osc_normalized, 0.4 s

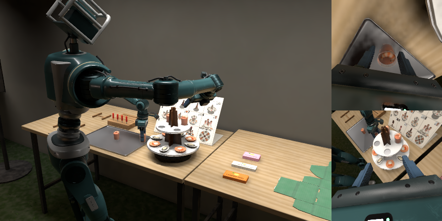R 521 -200 1110, 0 76 -65, 100 0 0, 75. L 429 227 786, -1 0 -100, -51 -86 1, 57. Base. Camera -198 -1381 1543, 41 85 -32, 90 -44 0

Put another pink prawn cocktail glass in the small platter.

[0.000, 0.000, 0.000, 0.000, 0.000, 0.000, -0.36, 0.000, 0.000, 0.000, 0.000, 0.000, 0.000, 0.06, 0.000, 0.000, 0.000]
